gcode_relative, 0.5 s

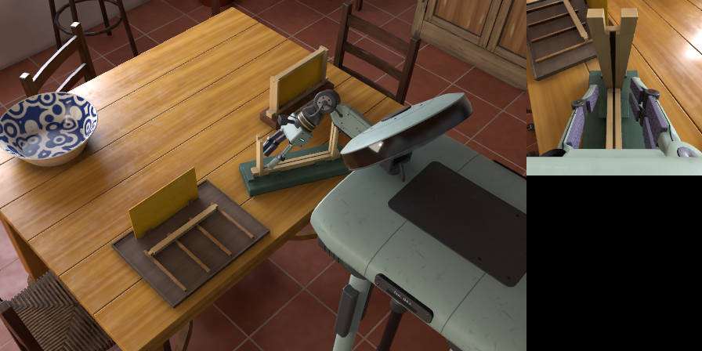R 652 -177 92, 33 62 -71, 88 -47 -1, 51. Camera -221 766 1406, 47 -49 -74, -72 -70 1

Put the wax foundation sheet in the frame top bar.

G91 G1 X18.7 Y-9.7 Z96.9 A-5.3 B1.7 C3.3 S51.2
